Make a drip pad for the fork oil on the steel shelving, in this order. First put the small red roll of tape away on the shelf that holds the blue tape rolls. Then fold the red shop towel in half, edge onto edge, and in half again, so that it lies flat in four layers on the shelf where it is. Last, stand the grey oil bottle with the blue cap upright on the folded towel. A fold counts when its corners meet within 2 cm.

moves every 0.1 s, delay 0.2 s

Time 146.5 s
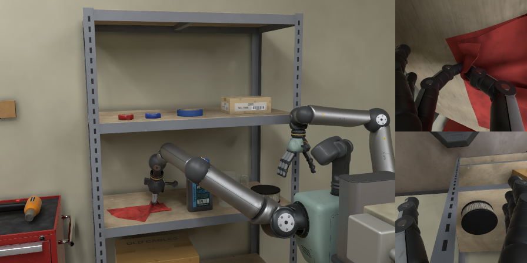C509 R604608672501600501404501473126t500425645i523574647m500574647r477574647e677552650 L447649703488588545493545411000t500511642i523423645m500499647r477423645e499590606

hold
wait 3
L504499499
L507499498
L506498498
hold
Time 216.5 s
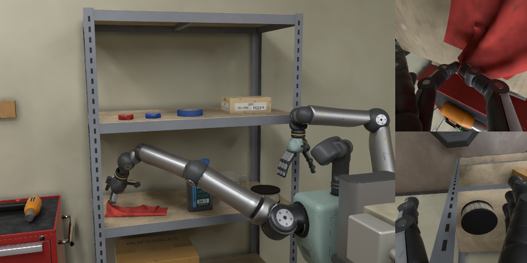C509 R604609672501600501404501473126t500425645i523574647m500574647r477574647e677553650 L401643686461585536513544411000t500504644i523413642m500493649r477422645e498596623

hold
hold
hold
hold
hold
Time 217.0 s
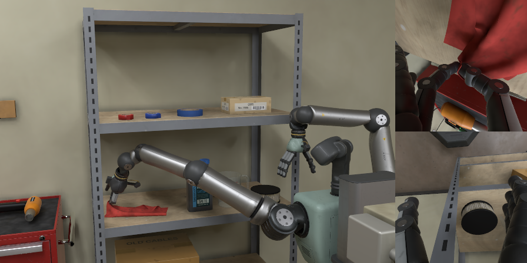C509 R604608672501600501404501473126t500425645i523574647m500574647r477574647e677553650 L401643686461585536513544411000t500504644i523413642m500493649r477422645e498597625

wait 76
L504495496502501501500
L507491493503503502500
L510487490505504503500
L511484489506505504500
L512483489506505504500
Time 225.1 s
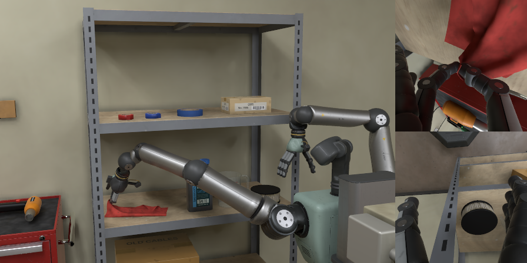C509 R604609672501600501404501473126t500425645i523574647m500574647r477574647e677553650 L402641684460583539510547412000t500504644i523413642m500493649r477422645e498595619

L513484489505505504500
L516483488505504504500
L517483488505504503500
L516485489504503502500
L512489491502502502500
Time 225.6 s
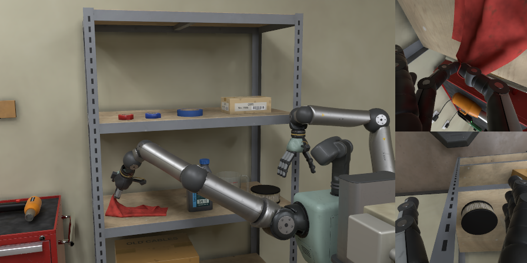C509 R604609672501600501404501473126t500425645i523574647m500574647r477574647e677553650 L408632678458575551499556417000t500504644i523413642m500493649r477422645e496594596

L507493496501502501500
L503497499
hold
hold
hold
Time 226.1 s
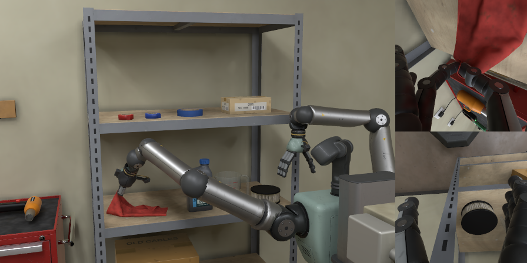C509 R604609672501600501404501473126t500425645i523574647m500574647r477574647e677553650 L412629676458572555495559419000t500504644i523413642m500493649r477422645e496596587

hold
hold
hold
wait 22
L502502504499500500500
L501507510497499499500
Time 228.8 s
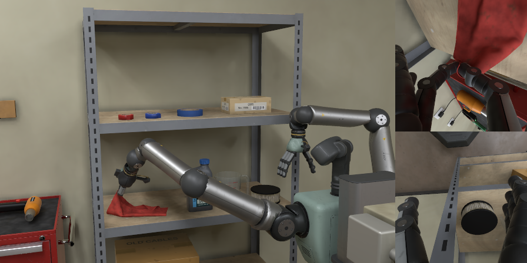C509 R604609672501600501404501473126t500425645i523574647m500574647r477574647e677553650 L412629676458572555495559419000t500504644i523413642m500493649r477422645e496596587

L501511516495499498500
L501513519494500498500
L499514519493500498500
L498516516493500498500
L498514513494500498500
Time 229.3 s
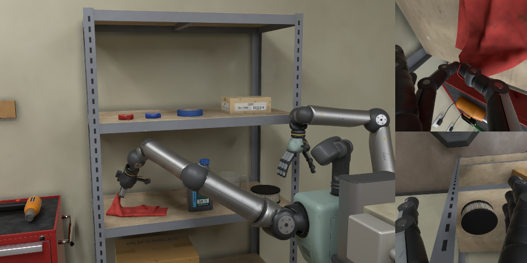C509 R604609672501600501404501473126t500425645i523574647m500574647r477574647e677553650 L412634683460578549497552415000t500504644i523413642m500493649r477422645e497593597

L499511510496500499500
L500505506498500499500
L501500501499500500500
L502498499
hold
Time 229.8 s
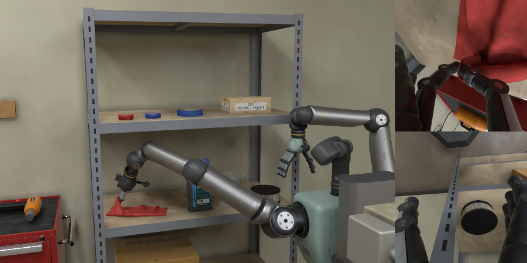C509 R604609672501600501404501473126t500425645i523574647m500574647r477574647e677553650 L411641689463583541499544410000t500504643i523413642m500493649r477422645e498592612

hold
hold
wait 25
L498504503499500499500
L494509507497500499500
L492512509496500499500
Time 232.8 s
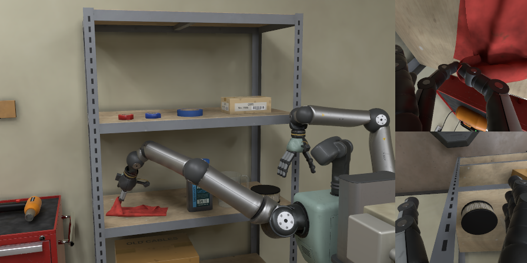C509 R604609672501600501404501473126t500425645i523574647m500574647r477574647e677553650 L411641689462583541498544410000t500504643i523413642m500492649r477422645e498592612

L491512509496499499500
L488510507496499499500
L487508505496500499500
L487507504497500499500e501528534
L489505502497500499500e499527524
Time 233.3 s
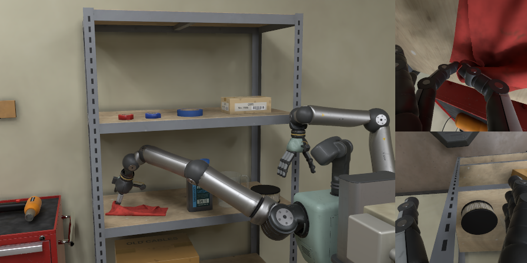C509 R604608672501600501404501473126t500425645i523574647m500574647r477574647e677553650 L405647694465587535500537407000t500504643i523413642m500492649r477422645e499601634

L494502500
hold
hold
hold
L502499499
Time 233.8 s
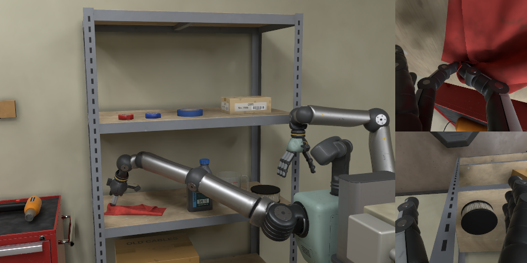C509 R604609672501600501404501473126t500425645i523574647m500574647r477574647e677552650 L401650696466589532500533406000t500504643i523413642m500492649r477422645e499608640

hold
hold
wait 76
L502498502501500501500t500478487i500497498m500542470
L501498504t500489493i500496497m500529481r500493497e500499499
L502498504501500502500t500511500i500493495m500501494r500483491e500496498
